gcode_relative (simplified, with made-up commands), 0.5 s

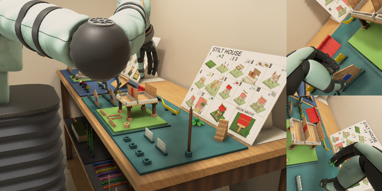R 410 -191 228, 1 1 -100, 80 60 1, 40, tips 13 13 104, 18 66 105, 3 65 106. L 421 191 77, 0 0 -100, -100 1 0, 24, tips 13 -21 105, 17 -57 105, 3 -58 105. Base. Camera 77 -902 388, 40 87 -28, 91 -41 0

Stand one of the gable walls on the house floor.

T1 G91 G1 X0.0 Y0.0 Z0.0 A0.0 B0.0 C0.0 S40.5
T2 G91 G1 X-1.3 Y0.1 Z0.4 A0.2 B-5.5 C0.5 S17.2
T2 M100 (thumb) 0.0 -5.7 -0.9
T2 M100 (index) 0.0 2.1 0.0
T2 M100 (middle) -0.1 1.5 -0.9
